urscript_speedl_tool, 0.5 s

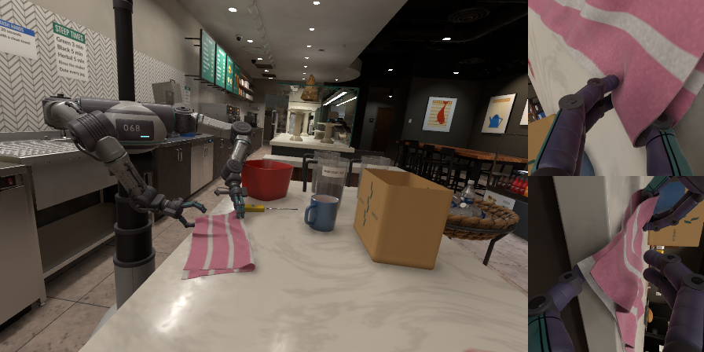R -170 301 687, 96 27 1, 27 -96 0, 39, tips 0 -25 96, 8 25 97, -8 25 97. L -51 289 696, 28 65 -71, -23 76 60, 0, tips 0 3 98, 8 -3 98, -8 -2 97. Camera 1176, 2 22 97, 100 -8 0

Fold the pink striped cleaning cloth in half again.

speedl(in_tool([0.000, 0.034, -0.006, 0.01, 0.00, 0.00]), a=5) # right
rq_move(159) # right
set_thumb([0.000, 0.007, 0.000]) # right
set_index([0.000, -0.006, 0.000]) # right
set_middle([0.000, -0.007, 0.000]) # right
speedl(in_tool([0.000, 0.000, 0.000, 0.00, 0.00, 0.00]), a=5) # left
rq_move(255) # left
set_thumb([0.000, 0.000, 0.000]) # left
set_index([0.000, 0.000, 0.000]) # left
set_middle([0.000, 0.000, 0.000]) # left
